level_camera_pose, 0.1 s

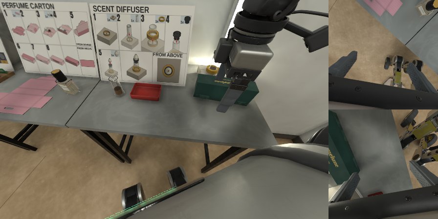R 148 192 217, 0 100 1, -25 1 -97, 110. L -479 90 167, 0 100 0, 94 0 34, 110. Base. Head -20 52. Camera 345, 0 78 62, 100 0 0
R537548304500600501475501403110 L380523292500600500594500534110 B500500500 E500500

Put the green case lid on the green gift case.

R534548300500600500475500403110 E501500
